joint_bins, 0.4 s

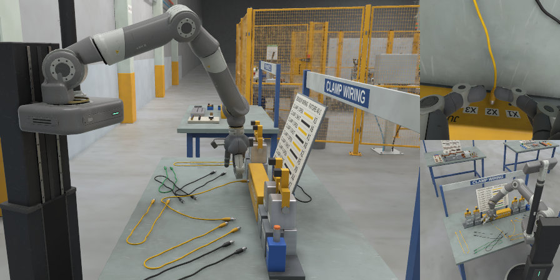R joints -34 63 21 86 -45 40 -54, 470 460 922, 4 3 -100, -44 90 1, 12, tips 0 -18 158, 30 125 157, 0 17 160, -30 124 157. Torso joints 969. Base. Camera 933 -948 1409, -37 90 -22, 92 38 0

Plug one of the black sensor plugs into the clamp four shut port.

161 113 131 160 123 112 101 30 128 125 128 128 128 128 128 130 128 128 128 128 128 128 128 128
